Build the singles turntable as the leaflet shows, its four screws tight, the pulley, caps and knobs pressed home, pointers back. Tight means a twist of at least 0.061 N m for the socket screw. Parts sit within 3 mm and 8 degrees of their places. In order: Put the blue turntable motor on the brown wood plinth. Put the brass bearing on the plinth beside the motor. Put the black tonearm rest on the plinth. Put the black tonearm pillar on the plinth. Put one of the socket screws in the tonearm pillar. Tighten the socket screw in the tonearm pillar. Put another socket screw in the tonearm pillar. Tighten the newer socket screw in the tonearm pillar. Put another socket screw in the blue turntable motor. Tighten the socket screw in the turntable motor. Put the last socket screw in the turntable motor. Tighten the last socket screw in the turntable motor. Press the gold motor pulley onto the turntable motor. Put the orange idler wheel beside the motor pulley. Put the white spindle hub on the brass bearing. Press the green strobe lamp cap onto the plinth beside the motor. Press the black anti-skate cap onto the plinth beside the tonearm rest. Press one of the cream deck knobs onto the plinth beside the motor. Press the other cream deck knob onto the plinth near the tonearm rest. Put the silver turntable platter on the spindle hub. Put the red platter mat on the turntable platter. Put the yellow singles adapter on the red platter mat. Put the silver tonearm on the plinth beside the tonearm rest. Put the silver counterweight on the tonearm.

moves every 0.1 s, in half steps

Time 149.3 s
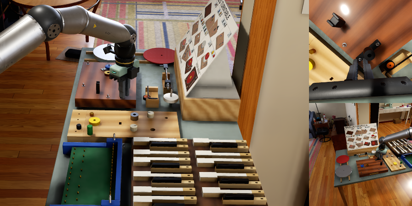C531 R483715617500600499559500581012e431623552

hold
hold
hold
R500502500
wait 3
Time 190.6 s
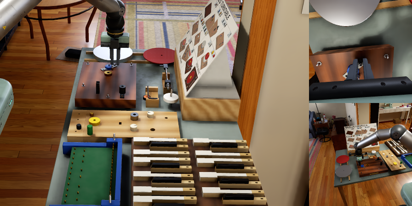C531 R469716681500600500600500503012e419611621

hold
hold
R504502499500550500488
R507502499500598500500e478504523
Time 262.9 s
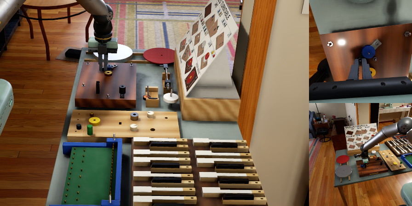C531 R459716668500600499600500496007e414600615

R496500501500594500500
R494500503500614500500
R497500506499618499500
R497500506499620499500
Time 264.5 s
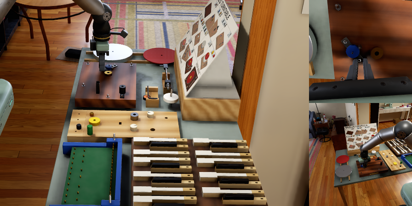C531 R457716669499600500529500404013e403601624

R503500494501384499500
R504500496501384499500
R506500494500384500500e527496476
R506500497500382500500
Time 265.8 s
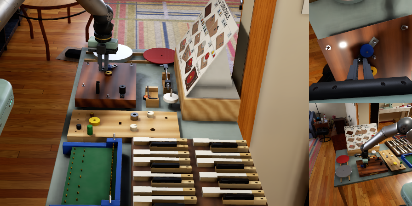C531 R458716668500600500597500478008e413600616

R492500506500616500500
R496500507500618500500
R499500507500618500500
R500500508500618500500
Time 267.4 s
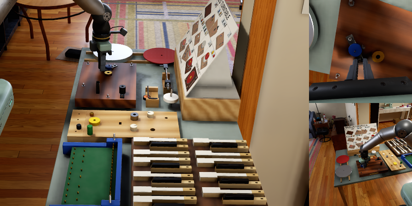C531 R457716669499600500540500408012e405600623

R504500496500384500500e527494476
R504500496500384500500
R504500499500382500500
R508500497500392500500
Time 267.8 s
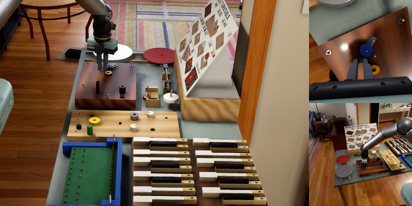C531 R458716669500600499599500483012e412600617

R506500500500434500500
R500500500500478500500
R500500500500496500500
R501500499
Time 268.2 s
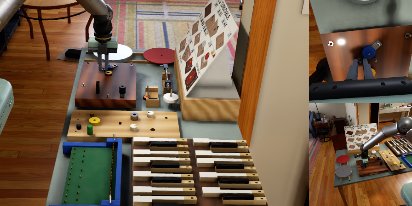C531 R459716669500600499600500503012e414600615

hold
R497500500500510500488
R496500501500550500500
R494500503500594500500
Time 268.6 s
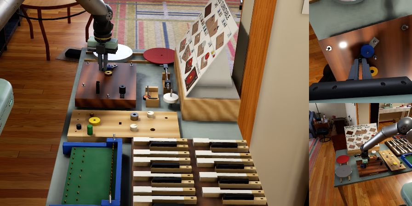C531 R458716669500600499597500477007e413600616

R494500503500614500500
R496500504500616500500
R497500506500616500500
R499500507500616500500e462508533
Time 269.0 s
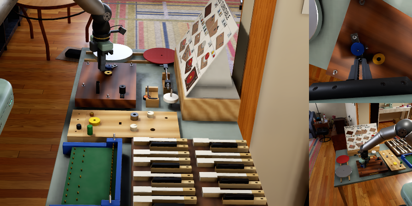C531 R457716670499600500544500410007e406600622

R500500508500616500500
R501500507499608499500
R501500504499568499500
hold
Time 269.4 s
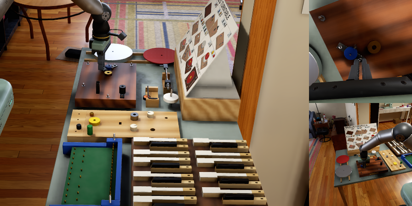C531 R457716671499600500482500402007e400602628

R503500500501504499500
hold
hold
R501500496500450500515
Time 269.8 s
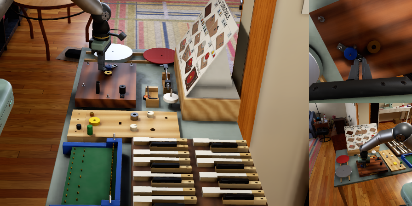C531 R457716671499600500486500401007e400602628

R501500493500400500506
R503500491500382500500
R501500493500382500500
R504500496500384500500
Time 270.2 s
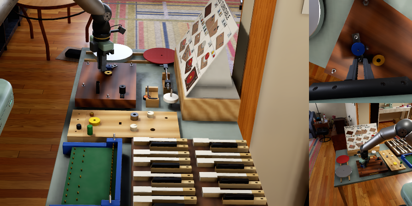C531 R457716669499600500567500426013e407600621

R504500496500384500500
R506500497500382500500e528500477
R507500499500390500500
R506500500500432500500
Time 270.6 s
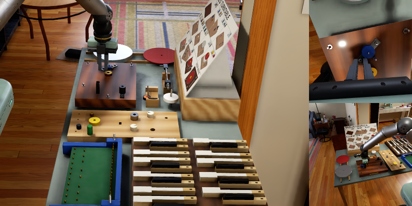C531 R459716669500600499600500499013e413600616

hold
hold
hold
R496500499500550500487
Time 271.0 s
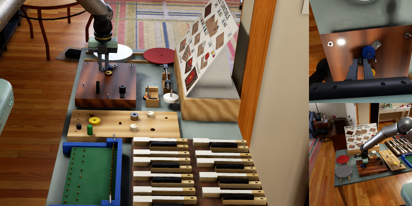C531 R459716669500600499600500498013e414600615

R492500500500598500500
R492500503500616500500
R494500506500618500500
R496500507500616500500
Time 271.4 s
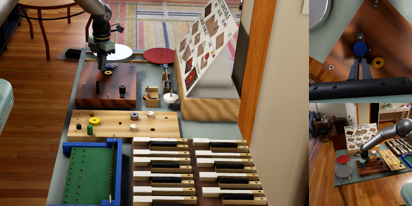C531 R457716669499600500562500422007e408600620

R496500507500616500500
R499500507500616500500
R500500506500608500500e466512531
R501498504500568500500
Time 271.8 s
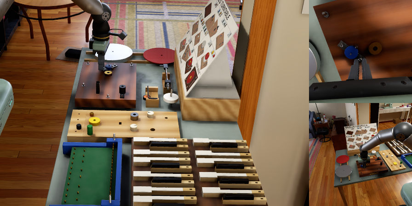C531 R457716671499600500486500401007e401602627

hold
hold
hold
hold
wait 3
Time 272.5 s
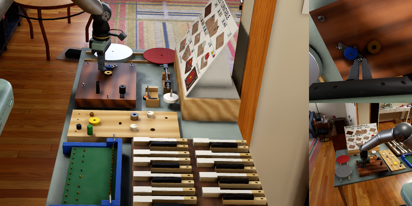C531 R457716671499600500483500402007e400602628

R503498494500452500515
R503498491500402500505
R503498491501386499500
R500500494500384500500
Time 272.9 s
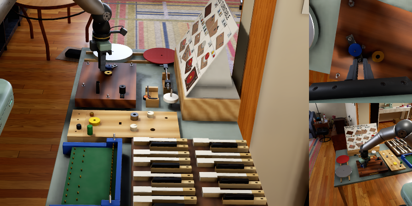C531 R457716669499600500549500413012e404600623

R504500496500382500500
R507500496500384500500
R507500496500384500500
R507500499500392500500
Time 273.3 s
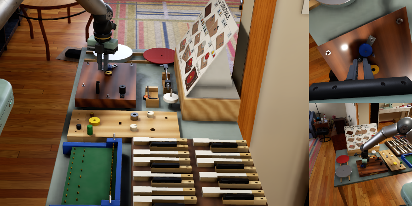C531 R459716668500600499599500483012e412600616

R503500500500432500500
hold
R500500500
R500500500500500500500
R500500500
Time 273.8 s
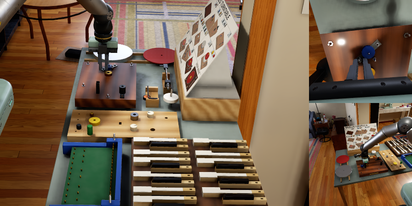C531 R459716669500600499600500503012e415600614

R500500500500508500488
R497500500500550500500e479498516
R494500500500594500500
R493498501500614500500
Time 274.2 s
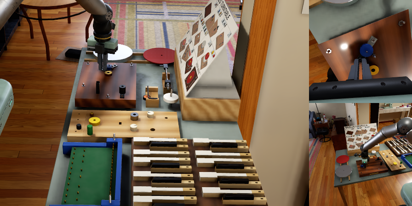C531 R458716669500600500594500467007e411600617

R494498503500618500500
R496498504500618500500
R497498506500616500500
R500500506500616500500
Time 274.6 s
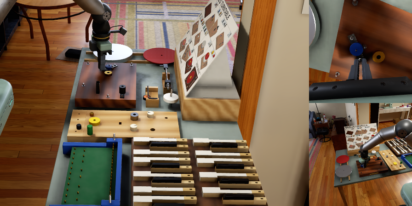C531 R457716670499600500533501406007e404600623

R501500507499608499500
R503500503499568499500
R503500500500524500500
hold
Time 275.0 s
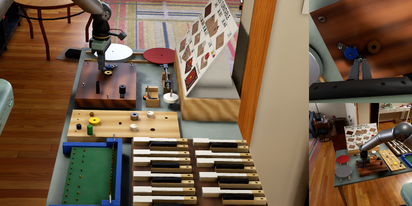C531 R457716671499600500482500402007e400602627

hold
R503500494499450499514e507496493
R503500491499400499506
R503500491500382500500
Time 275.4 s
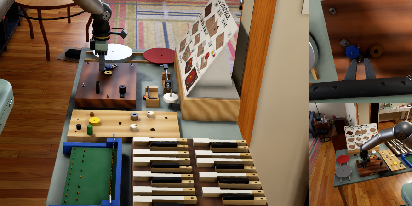C531 R457716670500600500518500402013e403601625

R501502493500382500500
R503500494500382500500
R504498496500384500500
R508498497500384500500
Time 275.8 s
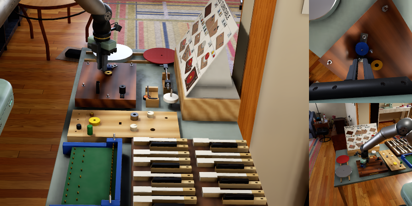C531 R458716669500600499588500452013e410599618

R507500499500390500500e527502479
R504500499500432500500
R500500500500478500500
hold
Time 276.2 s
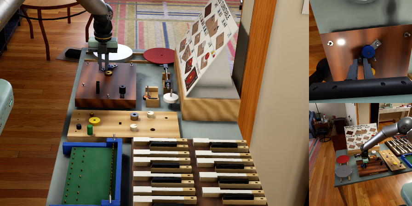C531 R459716668500600500600500503013e414600615

hold
hold
hold
R499502501
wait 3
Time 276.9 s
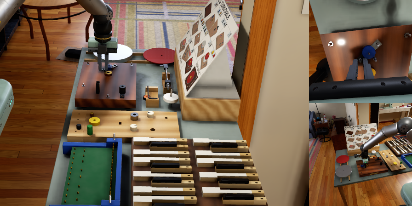C531 R459716669500600499600500502013e414600615

R497500500500548500487
R494502500500598500500
R494502503500616500500
R496502504500618500500
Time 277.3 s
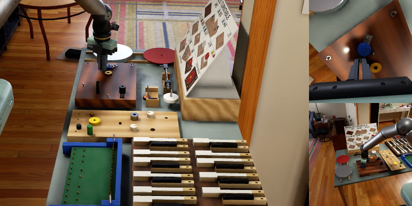C531 R458716669500600500590500457007e409600619

R497502506500618500500
R499502507500616500500
R500500508500616500500
R501500507500608500500
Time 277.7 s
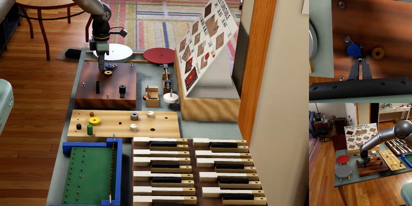C531 R457716670499600500512500401007e402601625

R501500504500568500500e478508523
R501500501501524499500
hold
R500500500500500500500
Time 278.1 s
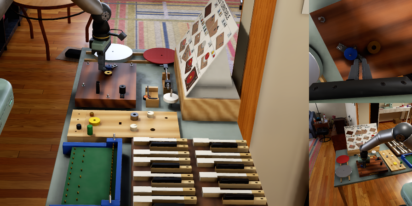C531 R457716671500600500482500402007e399602628

hold
R500500500500500500515
R500500500500500500505
hold
hold
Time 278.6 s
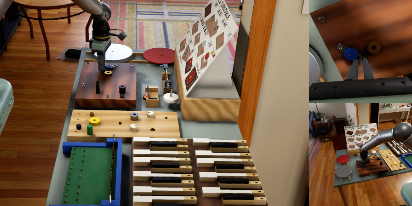C531 R457716671500600500482500402012e399602628

R500500500500494500500
R503500497500462500500
R504500496500430500500
R504500496500416500500
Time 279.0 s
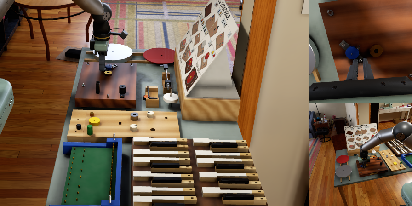C531 R457716670499600500509500400012e402601626

R503500497500414500500
R501500496500414500500
R500500497500420500500
R501500499500450500500
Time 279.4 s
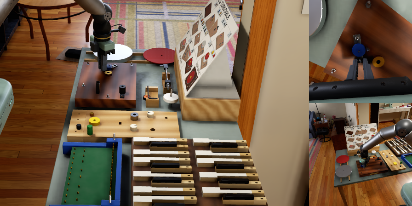C531 R458716670500600500562500422012e407600621

hold
hold
hold
R500500500500500500488
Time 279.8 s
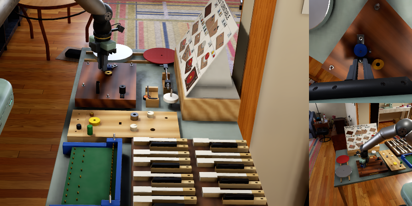C531 R458716670500600500573500431012e408600620

hold
hold
hold
R500500500500512500500
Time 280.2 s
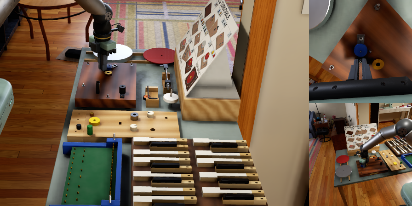C531 R458716670499600500572500431007e408600620

R500500500500534500500
R499500501499550499500
R499500501499554499500
R499500501500552500500
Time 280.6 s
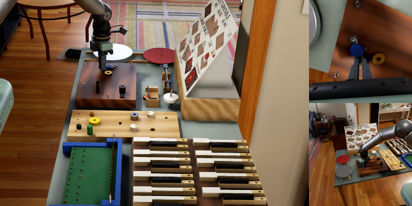C531 R458716670500600500547500412007e405601623

R500500500501552501500
R500500500500542500500
hold
hold
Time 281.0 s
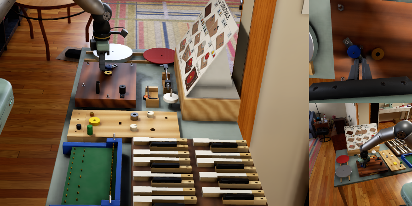C531 R458716670500600500521500402007e403601625

R501500499500502500500
hold
hold
R501500499500500500514
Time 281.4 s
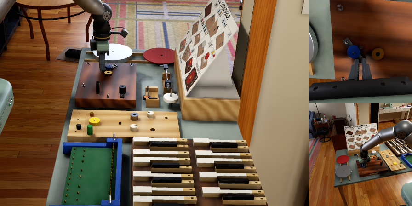C531 R458716670499600500520500402007e403601625

R501500499500500500506
hold
hold
hold
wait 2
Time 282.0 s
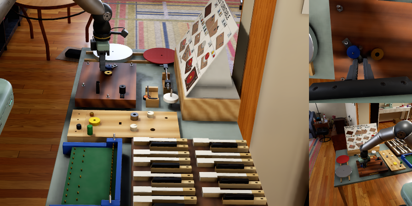C531 R458716670499600500520500402013e404601624

R500500500500494500500
R499500499500466500500
R500500497500436500500e511498489
R501500496500422500500
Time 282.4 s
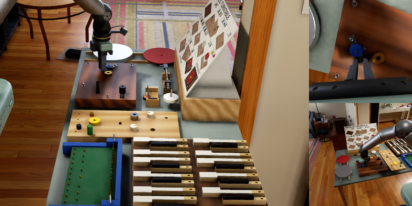C531 R458716670499600500550500414013e405601623

R501502499500424500500
R501500499500454500500
R500500500500484500500
hold
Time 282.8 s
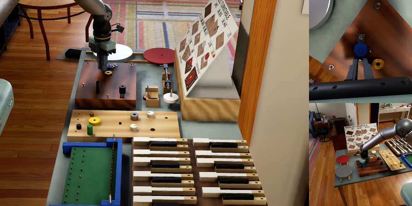C531 R458716669499600500573500432013e408600621

hold
R500500500500502500487
hold
hold
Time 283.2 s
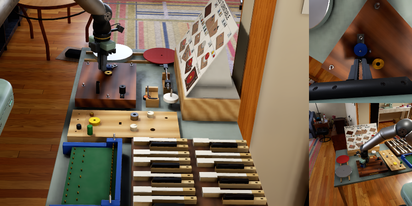C531 R458716669500600500572500431007e408600621

hold
R500500500500504500500
R500500500500522500500
R500500503500542500500
R500500503500552500500
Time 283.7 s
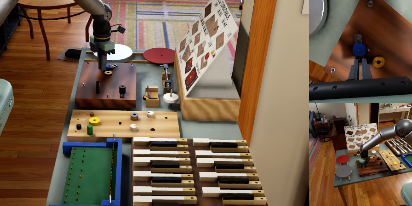C531 R458716670499600500564500423007e406600622

R501500501500554500500
R501500501500554500500
R501500501500550500500
R500500500500530500500
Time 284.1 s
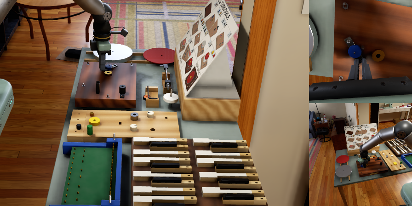C531 R458716670499600500525500403007e404601624

hold
hold
R501500499500500500514
R501500499500500500506
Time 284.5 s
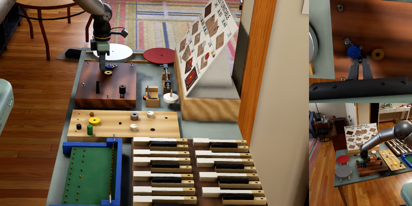C531 R458716670499600500520500402021e404601625

hold
hold
hold
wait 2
R499500501500500500513
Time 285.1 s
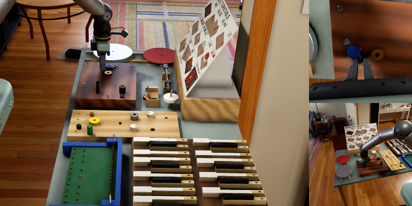C531 R458716670499600500520500402013e404601624

hold
R500500500
hold
R500486497500502500500
